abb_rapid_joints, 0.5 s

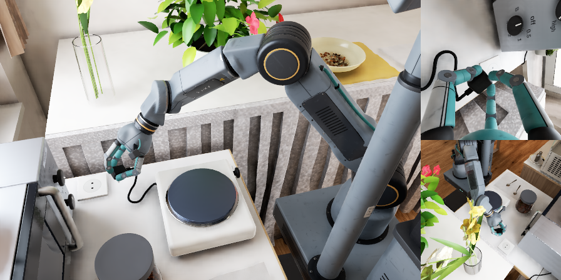R joints -59 37 90 49 38 -45, 302 629 93, -13 66 -73, 69 60 41, 22, tips 0 -27 146, 3 2 144, -23 14 146. Torso joints 330. Camera -365 535 767, 71 -19 -67, -26 -97 0
MoveAbsJ [-59.1,37.2,90.4,49.3,37.5,-45.4], vmax, fine, tool0;
g_MoveTo 22.5;
Set_thumb [0.0,-27.1,145.8];
Set_index [3.3,1.7,144.1];
Set_middle [-23.2,13.8,145.6];
Set_torso [330.0];

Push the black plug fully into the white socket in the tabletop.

MoveAbsJ [-64.1,41.2,80.4,18.0,27.9,7.1], vmax, fine, tool0;
g_MoveTo 4.2;
Set_thumb [0.0,-11.2,138.8];
Set_index [-9.0,-5.0,135.6];
Set_middle [-4.3,-0.3,135.3];
